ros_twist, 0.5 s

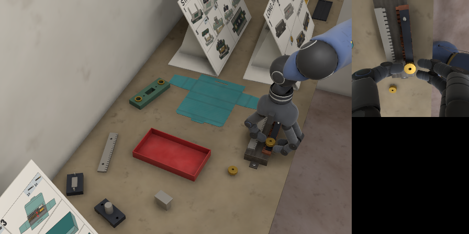R 492 -137 47, 1 1 -100, -98 -18 -1, 28, tips 0 -26 159, 15 25 160, -15 25 160. Base. Camera 86 670 987, 50 -52 -69, -73 -69 -1

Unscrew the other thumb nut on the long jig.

twist: {linear: {x: -0.001, y: 0.000, z: -0.001}, angular: {x: 0.00, y: 0.01, z: -1.77}}
gripper: {position: 0.028}
thumb: {thumb_x: 0.000, thumb_y: 0.000, thumb_z: 0.000}
index: {index_x: 0.000, index_y: 0.000, index_z: 0.000}
middle: {middle_x: 0.000, middle_y: 0.000, middle_z: 0.000}
cmd_vel: {linear: {x: 0.000, y: 0.000}, angular: {z: 0.000}}
